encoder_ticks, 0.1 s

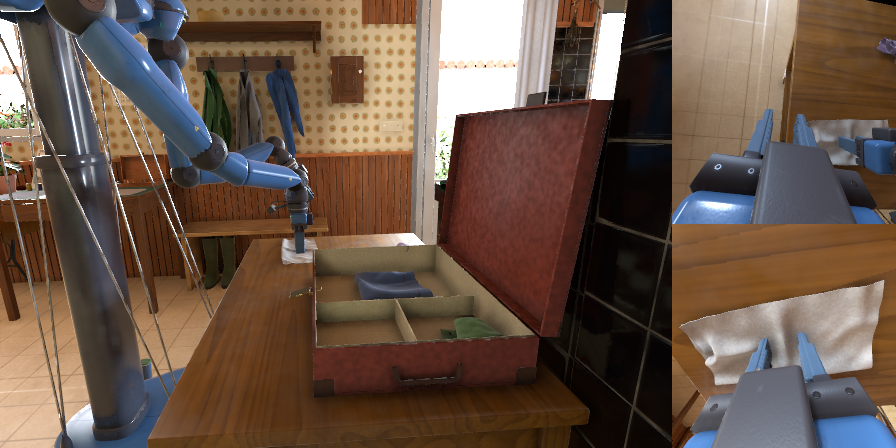R joints -46 33 44 0 -77 41, 446 167 13, 1 0 -100, 9 -100 0, 40. L joints 29 -4 114 17 -82 -31, 482 365 150, 54 -4 -84, -7 -100 0, 32. Torso joints 705. Base. Camera 505 -1019 388, 5 97 -24, 100 -6 -2
1521,2423,2548,2046,1175,2517,40,2381,2003,3342,2246,1118,1693,32,705,0,0,2048

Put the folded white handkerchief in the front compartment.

1523,2428,2529,2051,1187,2513,30,2381,2005,3340,2246,1117,1693,32,704,0,0,2048
